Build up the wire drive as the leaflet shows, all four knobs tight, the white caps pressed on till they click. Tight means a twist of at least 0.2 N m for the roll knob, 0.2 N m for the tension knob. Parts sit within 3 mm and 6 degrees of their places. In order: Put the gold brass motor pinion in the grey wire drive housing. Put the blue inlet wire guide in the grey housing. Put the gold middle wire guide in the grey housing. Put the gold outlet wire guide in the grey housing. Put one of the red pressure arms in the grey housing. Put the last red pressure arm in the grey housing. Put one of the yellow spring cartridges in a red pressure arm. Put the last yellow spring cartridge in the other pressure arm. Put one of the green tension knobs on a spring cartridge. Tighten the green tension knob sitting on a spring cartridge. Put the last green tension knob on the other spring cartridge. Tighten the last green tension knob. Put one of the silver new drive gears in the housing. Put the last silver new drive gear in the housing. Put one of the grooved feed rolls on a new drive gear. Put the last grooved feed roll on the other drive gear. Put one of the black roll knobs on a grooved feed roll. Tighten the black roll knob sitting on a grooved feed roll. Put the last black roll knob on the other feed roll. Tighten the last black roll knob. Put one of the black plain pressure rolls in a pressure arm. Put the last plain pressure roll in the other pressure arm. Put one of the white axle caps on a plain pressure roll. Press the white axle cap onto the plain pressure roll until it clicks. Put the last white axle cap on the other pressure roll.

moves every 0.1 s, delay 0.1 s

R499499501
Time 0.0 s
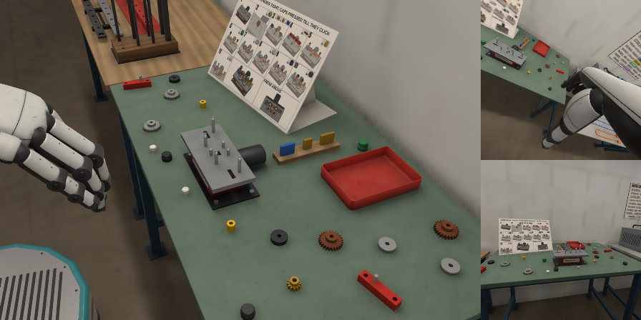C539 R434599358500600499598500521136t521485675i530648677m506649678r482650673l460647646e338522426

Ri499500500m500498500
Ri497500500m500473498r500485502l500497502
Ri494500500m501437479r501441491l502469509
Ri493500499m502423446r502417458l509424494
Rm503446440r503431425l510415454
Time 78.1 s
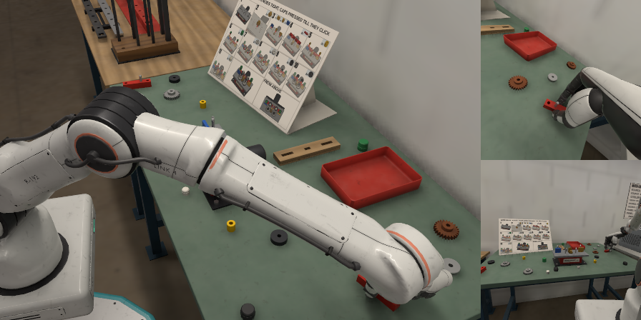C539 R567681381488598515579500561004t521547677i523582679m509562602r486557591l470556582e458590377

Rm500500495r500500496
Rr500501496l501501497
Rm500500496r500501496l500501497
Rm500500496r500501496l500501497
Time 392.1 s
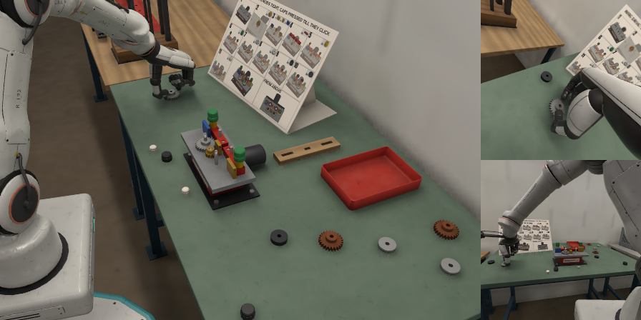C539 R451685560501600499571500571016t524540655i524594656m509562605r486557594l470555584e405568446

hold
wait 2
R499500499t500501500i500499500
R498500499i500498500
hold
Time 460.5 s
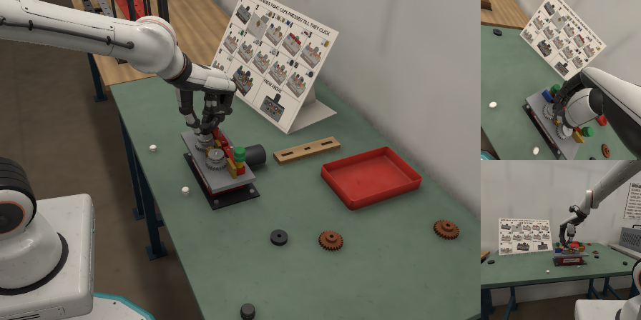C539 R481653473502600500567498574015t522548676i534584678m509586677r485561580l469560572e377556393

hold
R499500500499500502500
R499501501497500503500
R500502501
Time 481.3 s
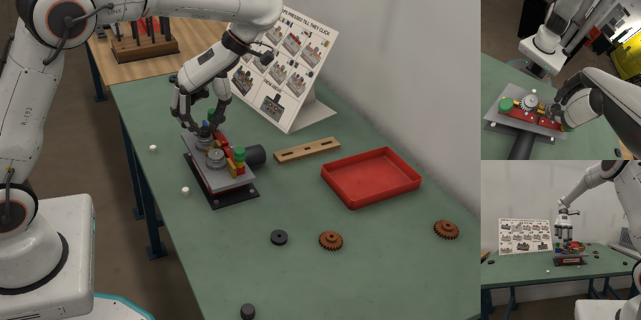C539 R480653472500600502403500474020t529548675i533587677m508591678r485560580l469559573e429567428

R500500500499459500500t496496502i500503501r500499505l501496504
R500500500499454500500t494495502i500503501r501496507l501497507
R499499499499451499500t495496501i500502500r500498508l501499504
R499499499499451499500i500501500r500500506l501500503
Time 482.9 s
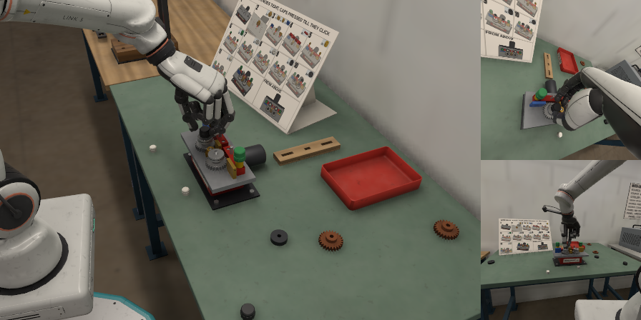C539 R481654473498600497600502494028t522542676i533591678m508591678r486558594l470556585e386555395

R500498499502473499500
R500498498502476499500
R500498498502478499500
R501499499502480500500
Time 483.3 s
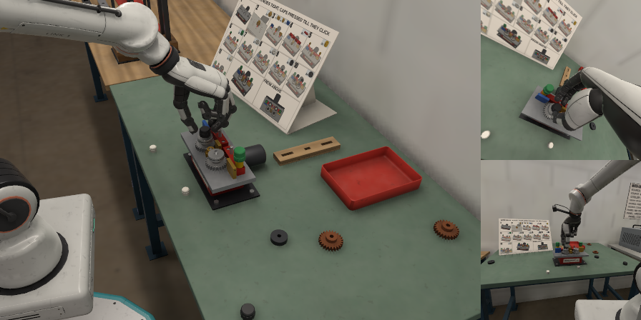C539 R481653473500600497593501537028t522542676i533591678m508591678r486558594l470556585e379556391

R501499499501482500500
R501499499501482500500
R501499499501482500500
R501499499501482500500
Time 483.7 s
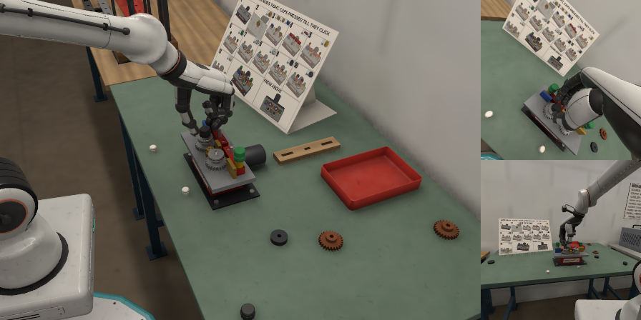C539 R480653473501600498578501563028t522542676i533591678m508591678r486558594l470556585e378556392

R500499499501480500500
R500499499501479501500
R501499500501477501500
R501499500501474501500
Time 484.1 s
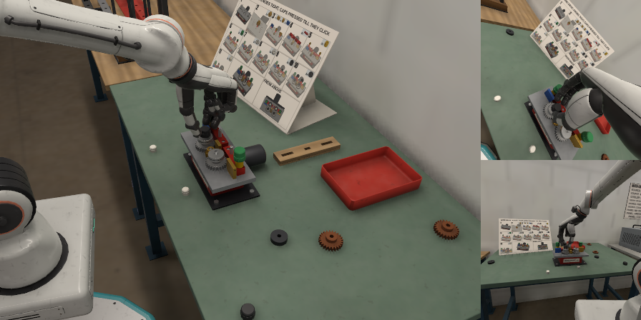C539 R480653473502600498556501583028t522542676i533591678m508591678r486558594l470556585e380555395

R501500499501472501500
R501500499501469501500
R500500499501465501500
R499501500500461502500m501502500
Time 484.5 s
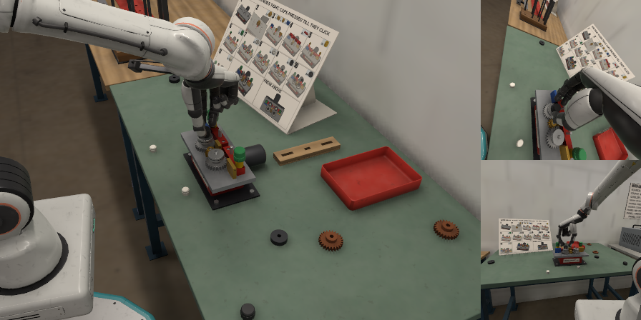C539 R481653473503600499515500599027t522542676i533591678m508589677r486558594l470556585e390554401

R500501500499455502500
R501501500499454502500m501503501
R501500500499460502500m500501500
R500501499499467502500
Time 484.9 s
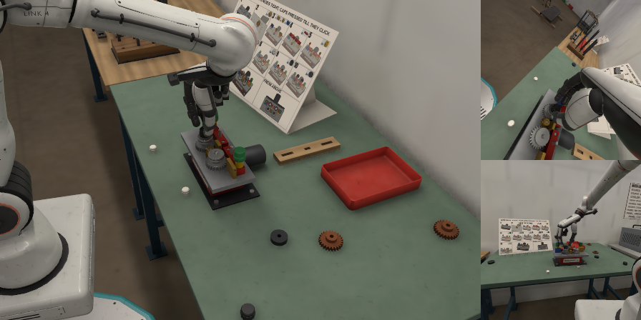C539 R480653473503600501453500588028t522542676i533591678m509591678r486558594l470556585e409556408

R499503499499474502500m500499500
R500504500499481502500m500500501
R500504500499486501500t500504499i500498499m500498499r500500499l500500499
R500503499499490501500t499500500i501500500m500499500r500499500l500499500
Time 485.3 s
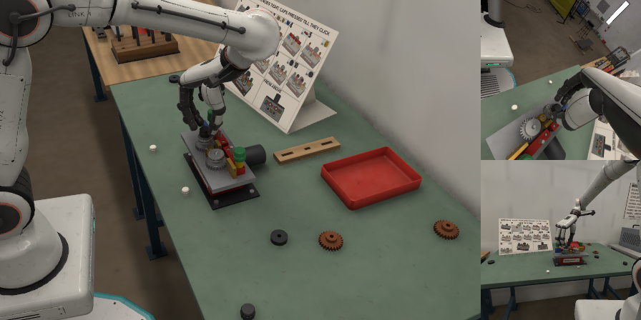C539 R480654473502600502421500562028t522542676i533591678m509592678r486558594l470556585e420560414

R499501499499495501500t500504499i500498500m500497499r500500499l500500499
R499499499t501508498i499497499m500496499r500500496l500500496
Rt501511497i499495498m500495498l501501496
Ri499496499r500500496l501501496
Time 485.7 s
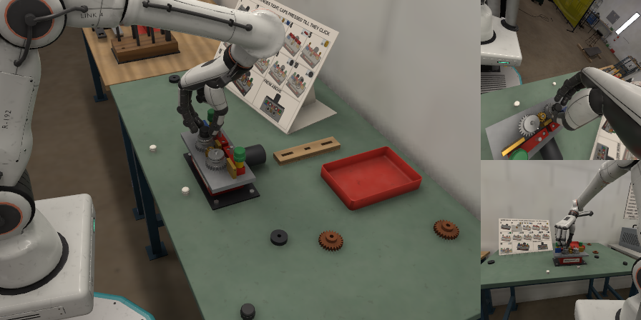C539 R480655473501600501416500554023t522544676i533588677m509588677r486557592l470556583e422562416

Rt500506499i500499500m500499500r500500496l501501496
Rt501509498i500498500m500499500r500500496
R498499499500503500500r500501496l500501497
R498499499500511500500t501510498i500497500m500497500r500501496l500501497
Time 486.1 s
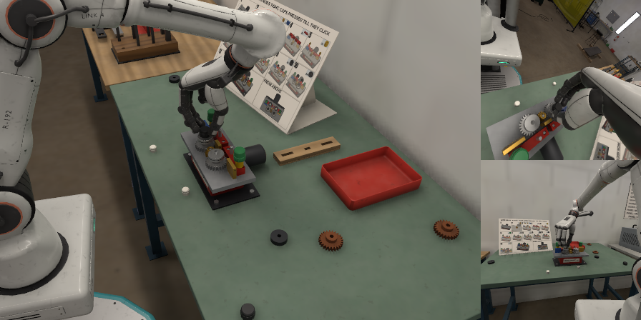C539 R480655473501600501416500554019t522546676i533586677m509586676r486557586l470557578e423562416

R498499500500521500500m500497499r499501496l500501497
R498499499500529499500t502510498i499496499r499501496l500501497
R498499499501535499500t502511497i499496499m499496499
R498499499501539499500r500502498l500501498
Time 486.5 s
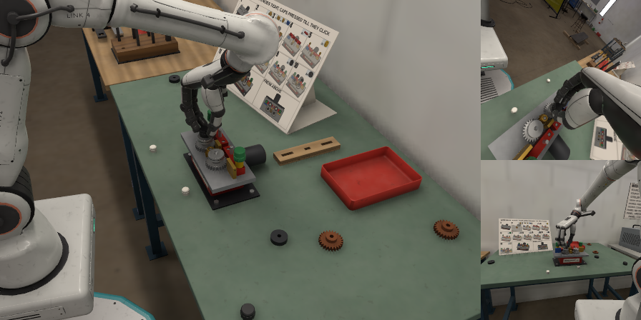C539 R480655473501600500434501575017t521547676i533586677m509585676r486558582l469558574e417559412

R498499499501541499500m500497499
R498499500501542499500r500502499
R498499500501541499500t503511497
R501499500501539498500
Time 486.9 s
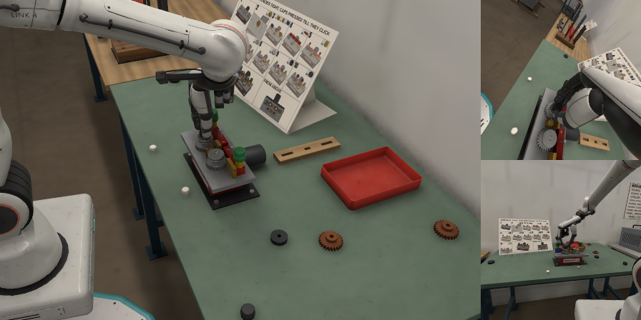C539 R480655473500600499487501599017t518546676i533584677m511586677r486560580l469559572e401555405

R505500500501537498500t507511498m496494498
R508500499500535498500t501509498m496495498
R510501498499532498500
R510503497498528499500
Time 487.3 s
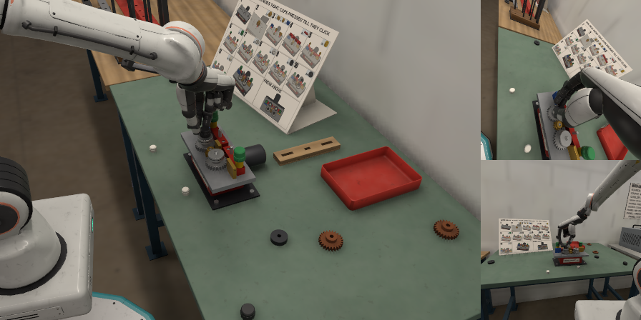C539 R478654474500600501537499593008t524555674i532582676m512587679r486561579l469559572e384554398

R505504497498524500500t494499500i501501501m499497499l500500501
R503504497498521499500t492497501i501503501m500499500r500500502l501499502
R503504498499519499500r500499504l501499504
R502504498499518499500t491498500m500499500r500499504l501499504
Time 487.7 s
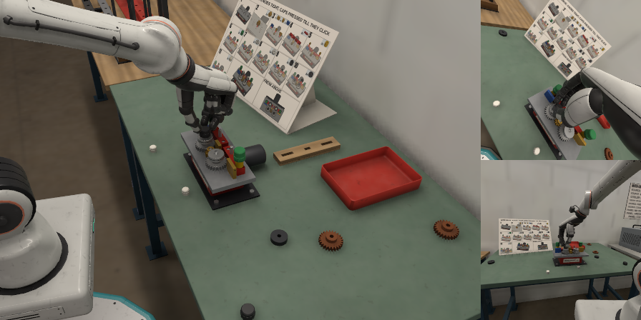C539 R480654474500600499568501574011t528553675i533583677m509587678r486561580l469559573e379555394

R502504497499516499500r500499503l501499503
R502504497499516499500m500499500
R502504498499517499500r500499501
R501503498499518499500t495502500
